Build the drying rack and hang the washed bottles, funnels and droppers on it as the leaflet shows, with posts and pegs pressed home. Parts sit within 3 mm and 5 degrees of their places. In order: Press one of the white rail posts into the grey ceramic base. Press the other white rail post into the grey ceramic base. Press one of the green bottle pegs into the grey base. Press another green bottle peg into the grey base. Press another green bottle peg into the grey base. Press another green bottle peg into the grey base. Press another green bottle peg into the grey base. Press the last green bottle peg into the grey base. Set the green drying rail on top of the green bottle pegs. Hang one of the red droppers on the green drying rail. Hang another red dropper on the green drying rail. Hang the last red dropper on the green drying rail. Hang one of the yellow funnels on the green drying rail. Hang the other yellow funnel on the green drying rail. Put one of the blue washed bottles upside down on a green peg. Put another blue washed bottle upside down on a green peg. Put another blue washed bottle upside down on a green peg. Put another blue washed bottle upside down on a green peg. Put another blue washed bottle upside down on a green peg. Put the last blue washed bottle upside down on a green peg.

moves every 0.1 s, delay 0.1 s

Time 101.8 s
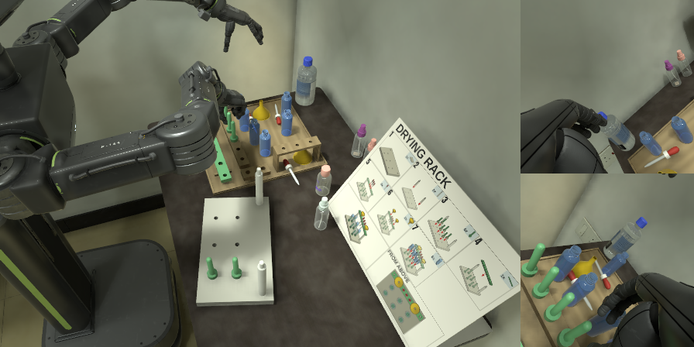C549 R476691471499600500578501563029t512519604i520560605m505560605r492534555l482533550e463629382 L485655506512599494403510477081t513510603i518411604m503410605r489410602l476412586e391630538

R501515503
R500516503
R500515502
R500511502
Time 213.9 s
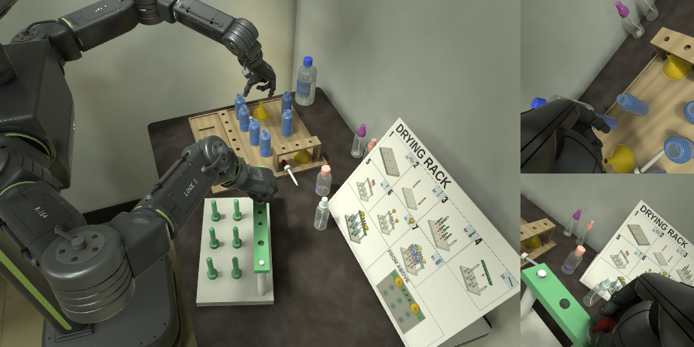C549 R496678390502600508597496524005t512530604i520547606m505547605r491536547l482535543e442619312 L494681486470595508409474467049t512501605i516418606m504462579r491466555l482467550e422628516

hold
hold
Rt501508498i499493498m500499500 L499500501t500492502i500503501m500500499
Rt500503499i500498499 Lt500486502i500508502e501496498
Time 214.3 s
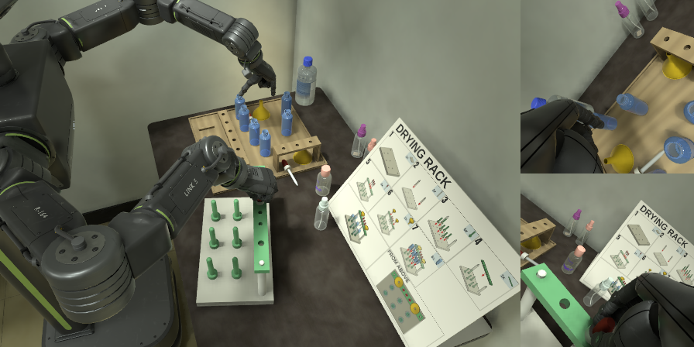C549 R496678390502600508597496524005t512530604i520547606m505547605r491536547l482535543e442619312 L494681486470595508409474467061t512510603i513411604m505463563r491466555l482467550e422628516

Rt500499500i500501500m500501500 L499501501t500484501i500511501
R498499500t500499500m500501500 L499501500t500489500i500512500e501493497
R498495500t500498500i499502500m500502500 L499503500t500491500i500511500e502494497
R498489500t500498500i499502500m500503500 L499505500t500489500i500512500e502494497
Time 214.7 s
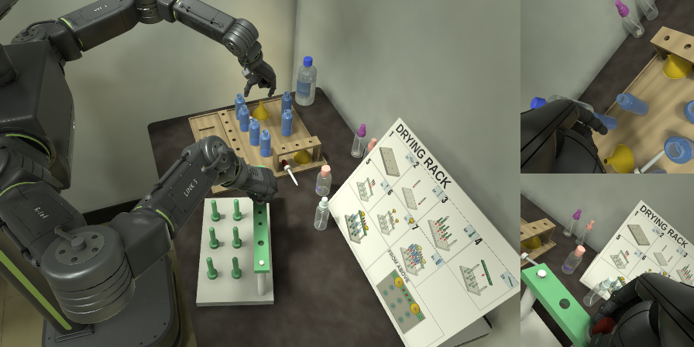C549 R495678390502600508597496524008t512528605i521549606m505548605r491536547l482535543e442619312 L494682486470595508409474467038t512494605i513423605m505463563r491466555l482467550e422627516

R498480500t501495500i500507500m500507500r500499501l500500501 L498508500t500488500i500512500e502496497
R498473501t501490500i500512499m500511500r500498503l500499503 L497512500t500491500i500511500e501498498
R498469504m500510500r500499505 L497518501t500491500i500512500e502499497
R498469509500499500500l501499504 L497524501t500500499i500503499e503501497
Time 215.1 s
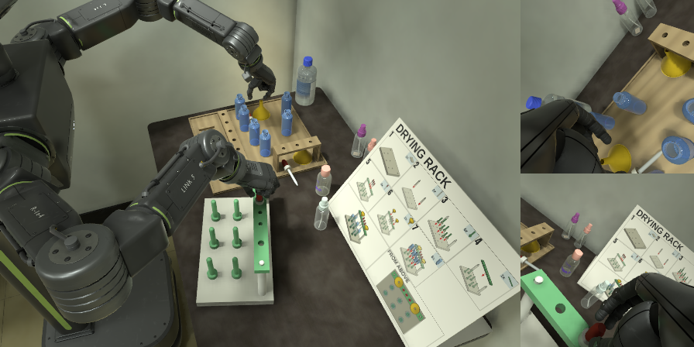C549 R495672389502600508597496524021t513522605i520556606m505555605r491534548l482535544e441617312 L494685486470595508409474467019t512482605i513438605m505463563r491466555l482467550e422625515

R497473519499497500500m500503500r500500502l500500503 L497529501t501493498i501508498m500500498r500500499l501500498e503505497
R497477531498495500500r500500502 L496531500t500496500i500504500m500500499r501500500l501500500
R497481544497494501500l500500501 L496532500t500497501i499502501
R497482553496493501500r500500502 L496532500t500502501i500498501m500500501r500500501l500500501
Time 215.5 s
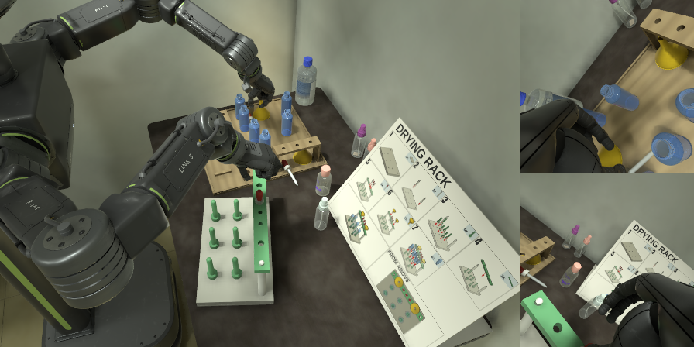C549 R495663395502600507596496526032t513517605i520562605m505561605r491534552l482534548e442612315 L494694486470595508409474467008t513475604i513447605m505463561r492466555l482467549e423626514

R497482556496492501500l500500501e522478548 L496532500t501495499i501505499m500501500r499500499l500500499
R496483554497492500500r500500502e518480547 L497530500t500498500i500501500m500500501r499500500l499500500
R496485546498493500500 L497526500t500499500
R496488537498494500500l501499501 L498521500r500500501l500500501
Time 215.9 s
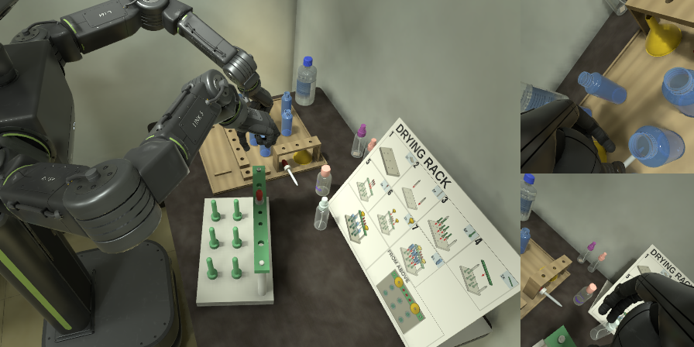C549 R494657412500600502594499535033t513517605i520562605m505562605r491534555l481534549e449604331 L493705486470595508409474467004t513473604i513449605m505464562r491467555l482467550e424631514

R497492527 L498516500
R498494519499497500500 L498512500
R498496510 L498508499
hold
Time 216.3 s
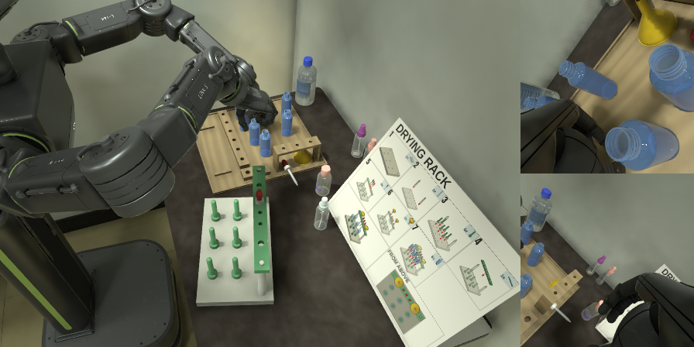C549 R493654423500600500592500540033t513517605i520562605m505562605r491534555l482533550e452601340 L492711486470595508409474467006t513474605i513447605m505463563r491467556l482467550e424635513

hold
R499499500 L499499500
hold
hold
hold
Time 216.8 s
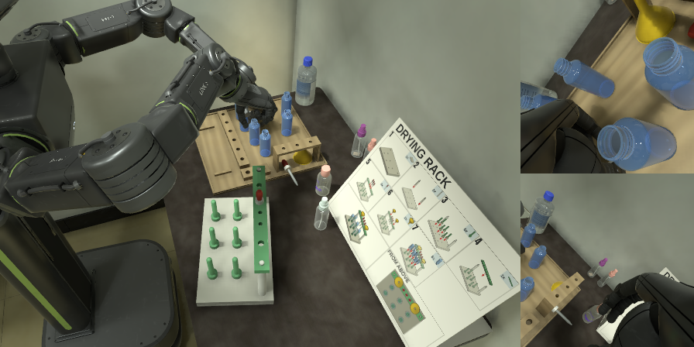C549 R493654424500600500591500541033t513517605i520562605m505562605r491534555l482533550e453601341 L492712486470595508409474467006t513474605i513447605m505463563r491467556l482467550e424636513

L500501501
L501504501
L501506501
L500507501
L499505501
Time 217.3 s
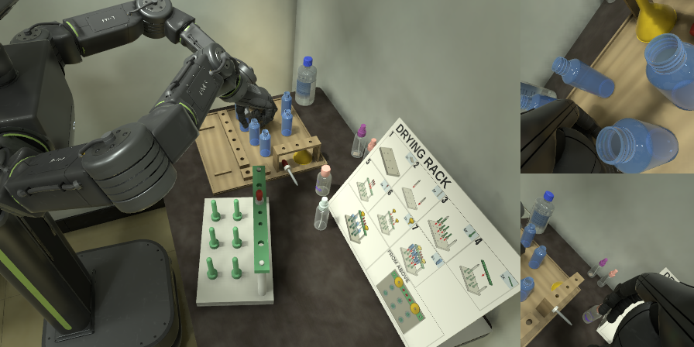C549 R493654424500600500591500541033t513517605i520562605m505562605r491534555l482533550e453601341 L493713486470595508409474467006t513474605i513447605m505463563r491467556l482467550e424636513

L498504500
hold
hold
hold
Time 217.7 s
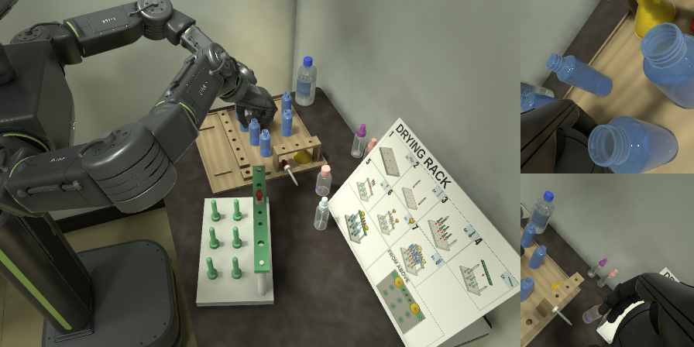C549 R493654424500600500591500541033t513517605i520562605m505562605r491534555l482533550e453601341 L493715486470595508409474467006t513474605i513447605m505463563r491467556l482467550e425637513

Lt500497500i501503500
Lt500495500i501505500
Lt500495500i501505500
Lt499495500i500505500
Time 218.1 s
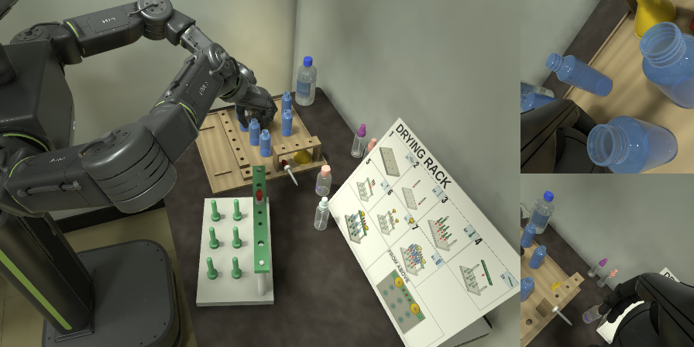C549 R493654424500600500591500541033t513517605i520562605m505562605r491534555l482533550e453601341 L493715486470595508409475467001t513471605i514451605m505463563r491467556l482467550e425637513

Lt499495500i500505500
Lt500496499i500503499m500500499r500500499l500500499
Lt501494497i501505497m500500497r500500498l500500498
Lr500500497
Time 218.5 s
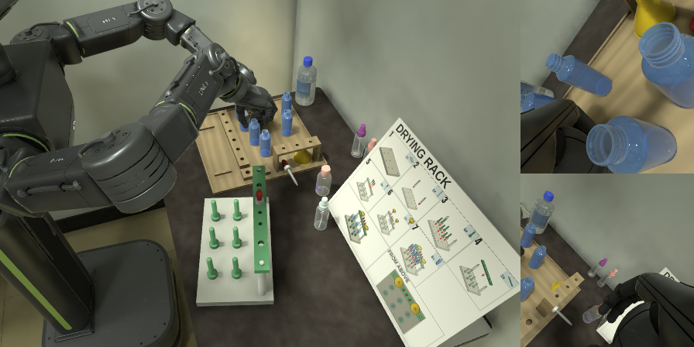C549 R493654424500600500591500541033t513517605i520562605m505562605r491534555l482533550e453601341 L493715486470595508409474467000t512469605i513453606m505463562r491467555l482467550e425637513

Lt501491498i501508498m500500497l501500498
Lm500500497r500500498l501500498
Lr500500498
hold
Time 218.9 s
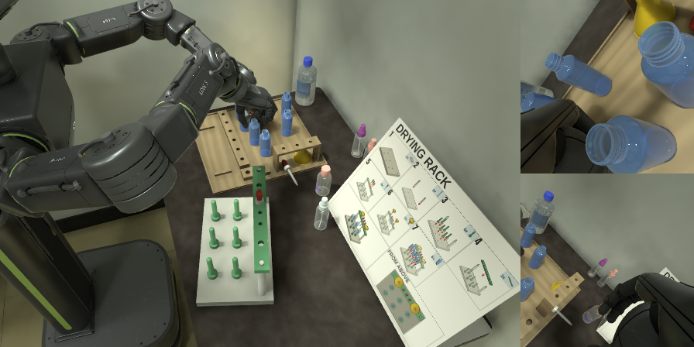C549 R493654424500600500591500541033t513517605i520562605m505562605r491534555l482533550e453601341 L493715486470595508409474467000t512468605i513453606m505463558r491467552l482467547e425637513

Lm500500498r500499498l500499498
hold
hold
L499497500
L499495500
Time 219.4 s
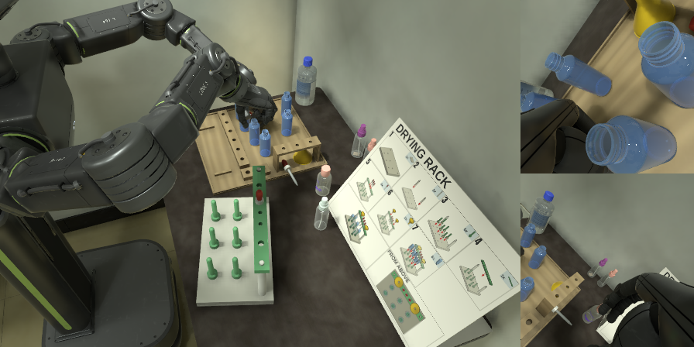C549 R493654424500600500591500541033t513517605i520562605m505562605r491534555l482533550e453601341 L493715486470595508409474467000t512468605i513454606m505463556r492466550l482466545e425637513

L500492500
L500490500
L500492500
hold
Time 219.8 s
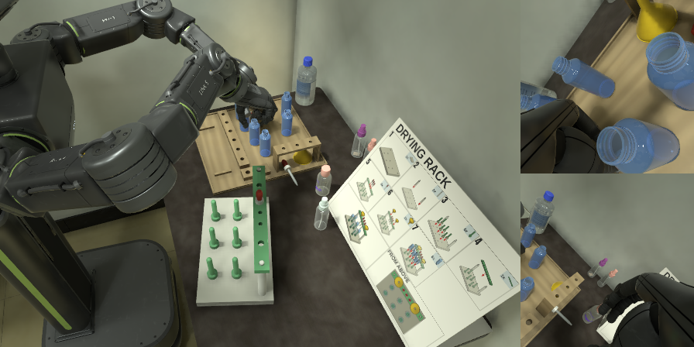C549 R493654424500600500591500541033t513517605i520562605m505562605r491534555l482533550e453601341 L493713486470595508409474467000t512468605i513453606m505463556r492466550l482466545e424636513

hold
hold
L499495500
L499490499
L500482499
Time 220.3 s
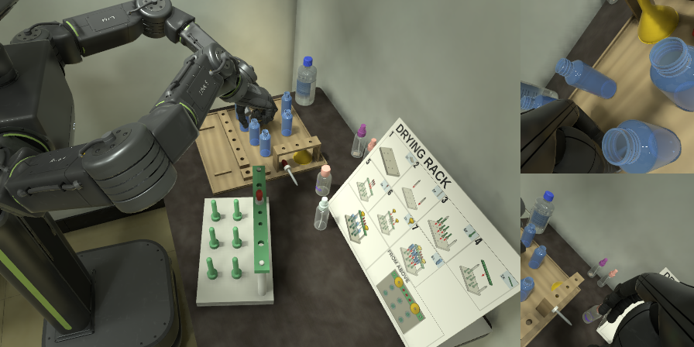C549 R493654424500600500591500541033t513517605i520562605m505562605r491534555l482533550e453601341 L493712486470595508409474467000t512468605i513453606m505463556r492466550l482466545e424636513

L501476499
L501471499
L501467499
L501463499
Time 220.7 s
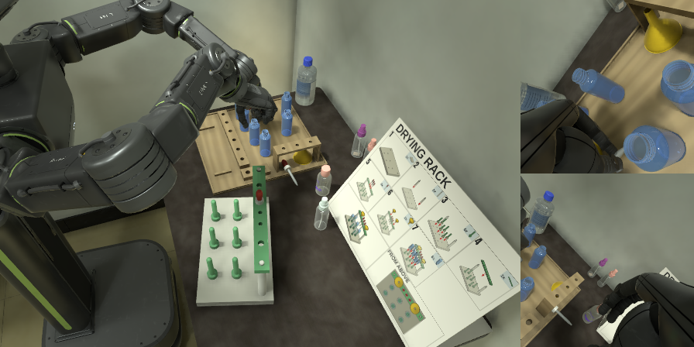C549 R493654424500600500591500541033t513517605i520562605m505562605r491534555l482533550e453601341 L493705486470595508409474467000t512468605i513453606m505463556r492466550l482466545e424633514

L500462499e499477498
L499464498e499473496
L499468497e500475495
L500475498
